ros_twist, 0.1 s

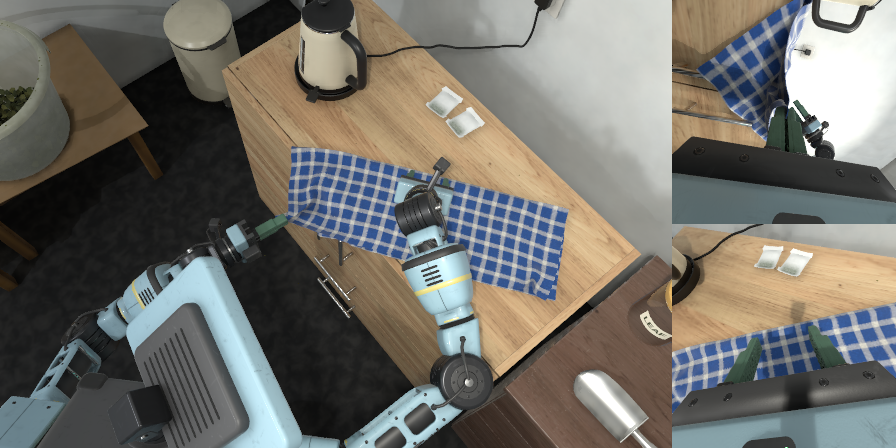R 755 -423 593, 73 -13 -67, -17 -99 0, 64. L 653 -107 519, 63 -78 1, 0 1 100, 2. Camera 121 -319 1767, 39 7 -92, 12 -99 -2

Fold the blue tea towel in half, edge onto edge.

right_twist: {linear: {x: 0.006, y: 0.012, z: -0.007}, angular: {x: 0.00, y: 0.00, z: 0.00}}
right_gripper: {position: 0.064}
left_twist: {linear: {x: 0.000, y: 0.001, z: 0.000}, angular: {x: 0.00, y: 0.00, z: 0.00}}
left_gripper: {position: 0.001}
